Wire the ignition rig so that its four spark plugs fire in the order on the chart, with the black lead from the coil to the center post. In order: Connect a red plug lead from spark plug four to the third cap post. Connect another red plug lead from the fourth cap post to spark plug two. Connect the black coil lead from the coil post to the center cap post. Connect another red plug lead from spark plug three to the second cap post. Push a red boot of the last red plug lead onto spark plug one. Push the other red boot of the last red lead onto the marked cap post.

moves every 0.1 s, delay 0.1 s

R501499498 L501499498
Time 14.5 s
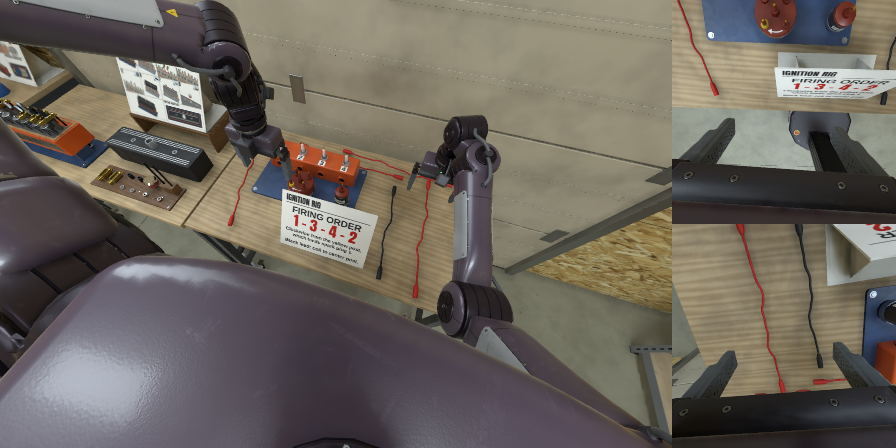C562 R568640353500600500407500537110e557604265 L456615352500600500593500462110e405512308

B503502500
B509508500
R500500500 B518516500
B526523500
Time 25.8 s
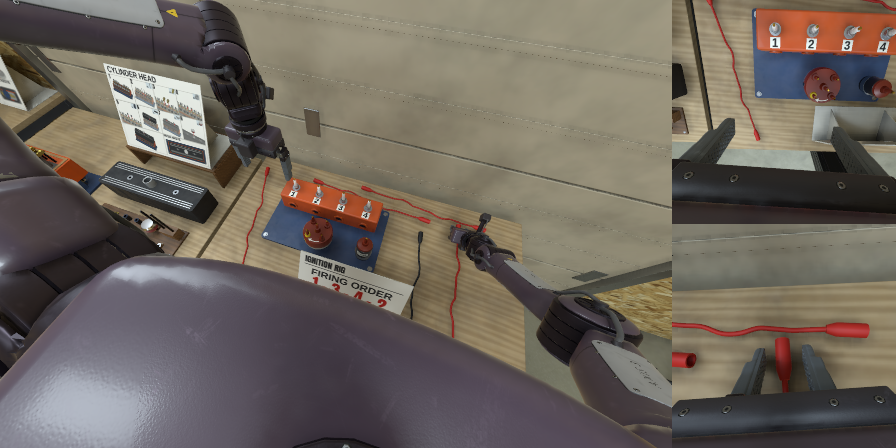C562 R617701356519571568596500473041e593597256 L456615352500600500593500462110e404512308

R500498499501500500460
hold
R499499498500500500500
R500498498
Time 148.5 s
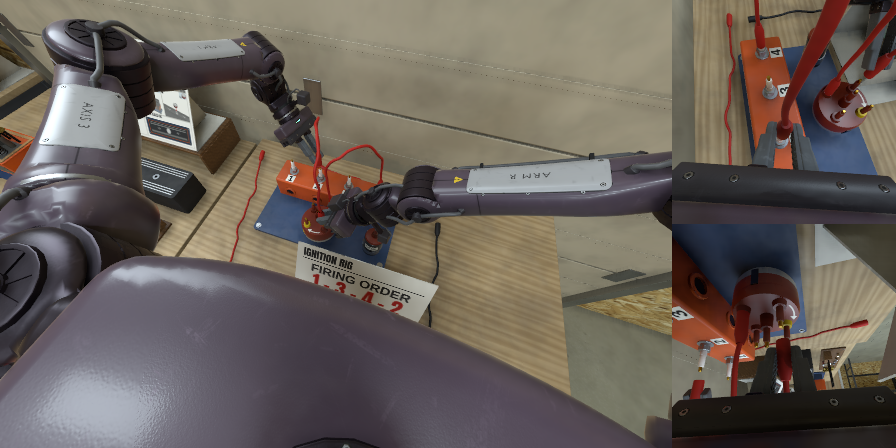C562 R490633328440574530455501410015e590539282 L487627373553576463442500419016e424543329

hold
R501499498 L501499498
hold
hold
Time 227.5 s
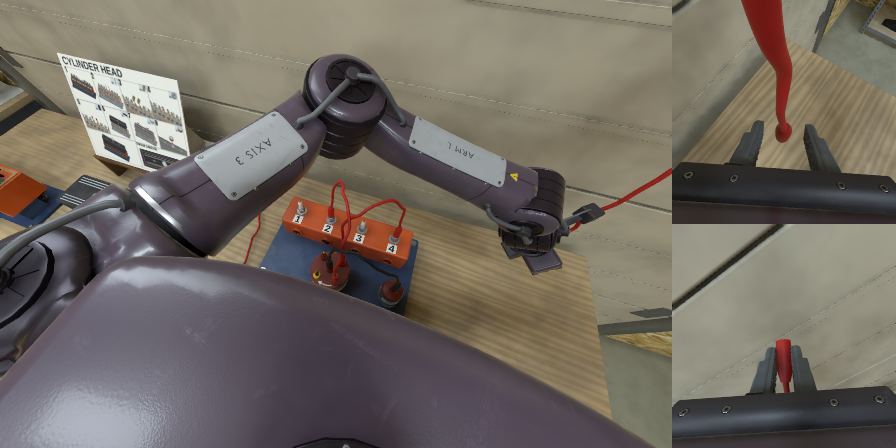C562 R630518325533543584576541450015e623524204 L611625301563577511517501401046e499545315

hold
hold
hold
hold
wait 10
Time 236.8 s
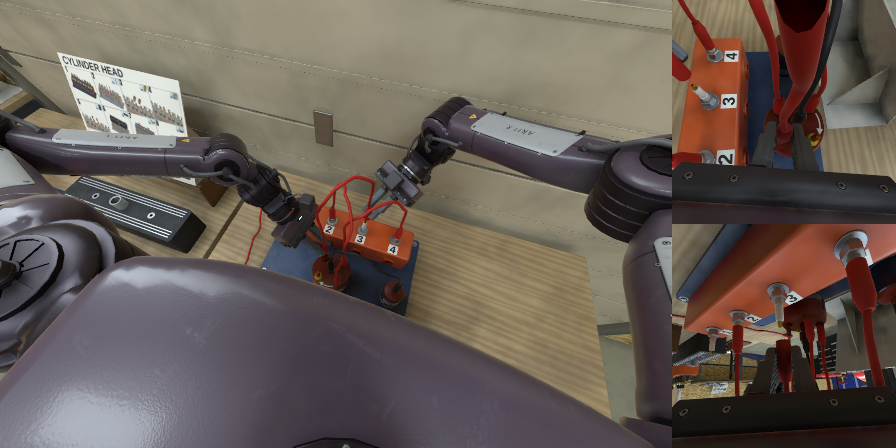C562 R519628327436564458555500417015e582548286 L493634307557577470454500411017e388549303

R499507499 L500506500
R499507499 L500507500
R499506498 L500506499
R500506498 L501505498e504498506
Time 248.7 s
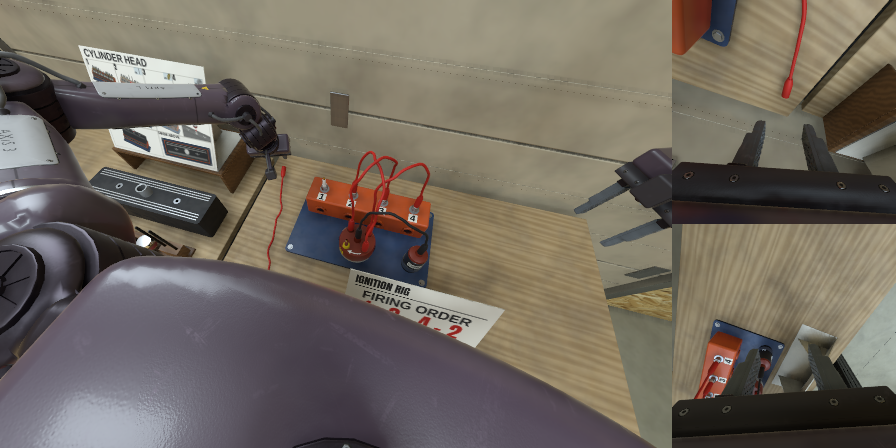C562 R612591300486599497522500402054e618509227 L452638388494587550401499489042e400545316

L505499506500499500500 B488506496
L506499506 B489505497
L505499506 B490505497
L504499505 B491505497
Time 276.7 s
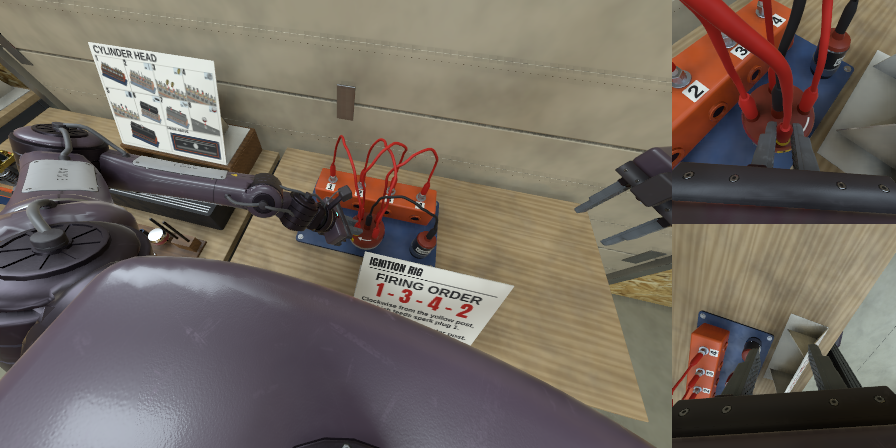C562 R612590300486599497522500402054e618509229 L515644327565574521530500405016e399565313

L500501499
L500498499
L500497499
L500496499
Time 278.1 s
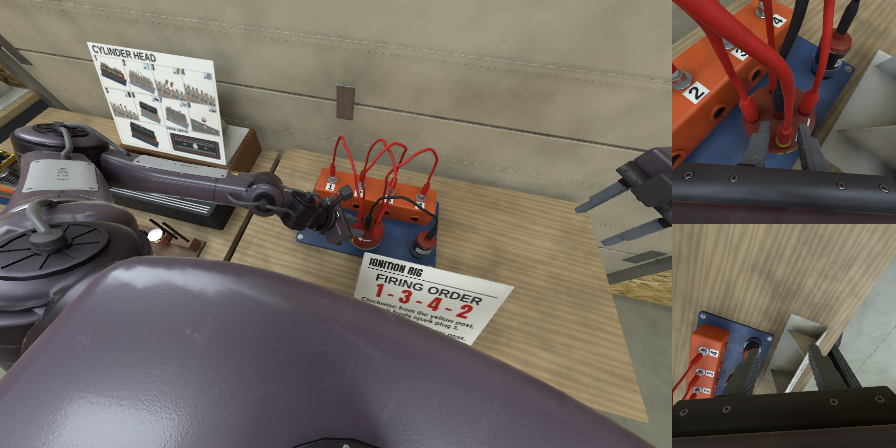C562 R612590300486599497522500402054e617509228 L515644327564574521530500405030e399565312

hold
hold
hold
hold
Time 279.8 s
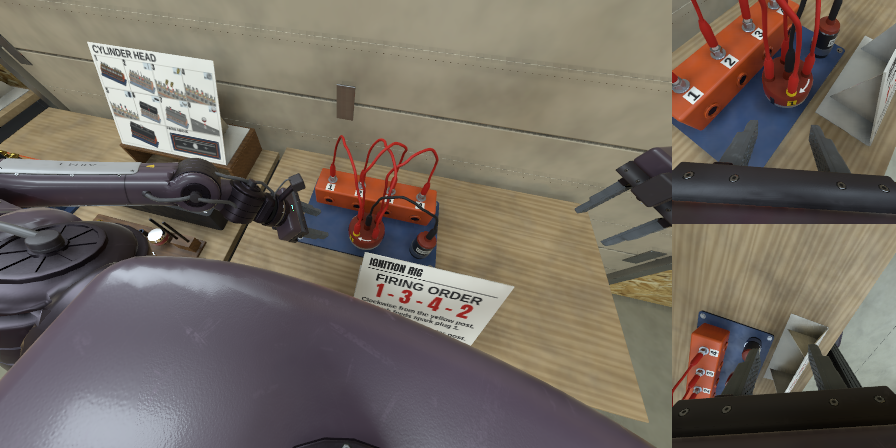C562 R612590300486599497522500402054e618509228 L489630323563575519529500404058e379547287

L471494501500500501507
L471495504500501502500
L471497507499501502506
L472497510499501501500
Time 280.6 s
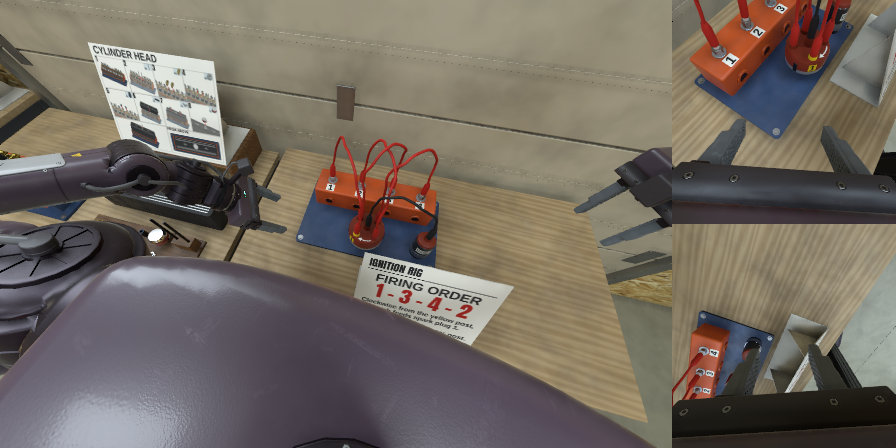C562 R612591300486599497522500402054e618509228 L463627329561578516526500403086e375538267

L489498504
L495499501500500501500
L499499500500500501505
hold
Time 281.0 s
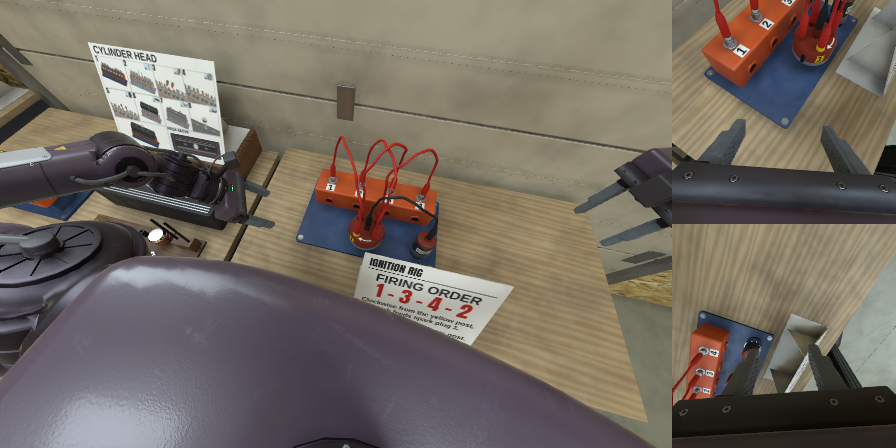C562 R612591300486599497522500402054e618509228 L457626331560579516525500403086e375536266

hold
hold
hold
L500500499500500500497
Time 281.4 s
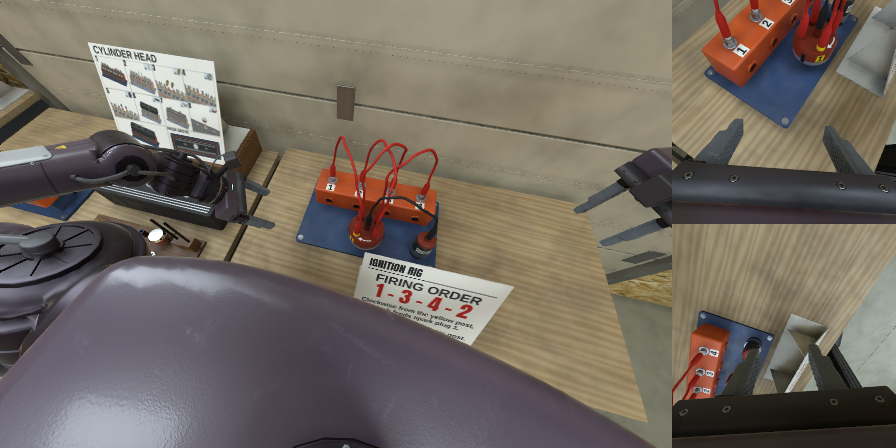C562 R612591300486599497522500402054e618509228 L457626331560579515525500403091e375537266

hold
hold
hold
hold
hold
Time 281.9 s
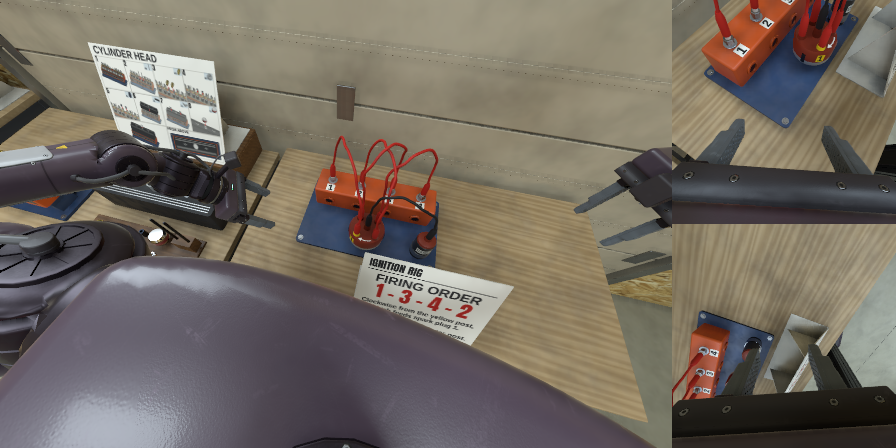C562 R612591300486599497522500402054e618509228 L457627331560579515525500403088e375537266

hold
hold
hold
hold
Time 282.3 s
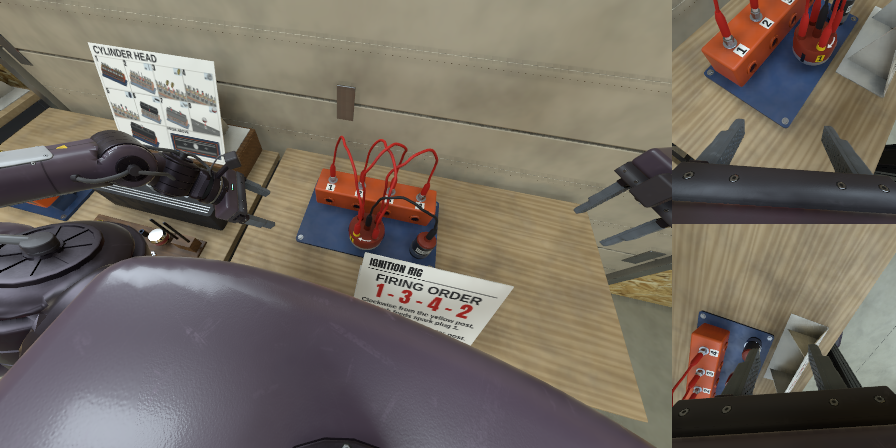C562 R612591300486599497522500402054e618509228 L457627331560579515525500403088e375537266

hold
hold
hold
hold
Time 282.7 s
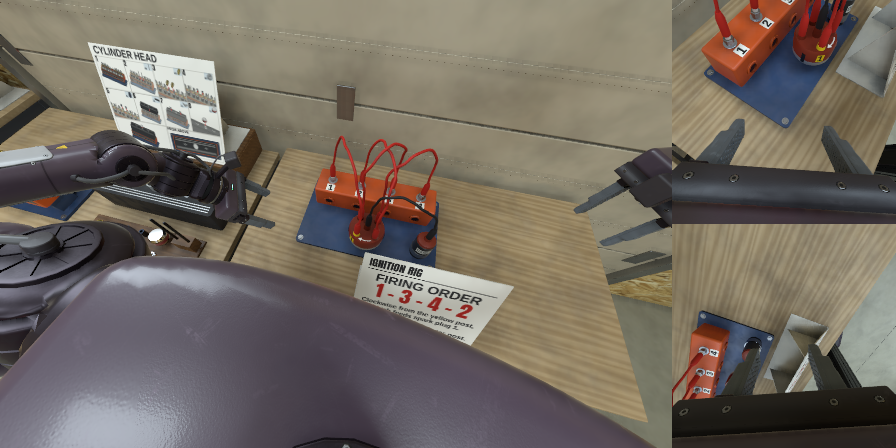C562 R612591300486599497522500402054e618509228 L457627331560579515525500403088e375537266

done
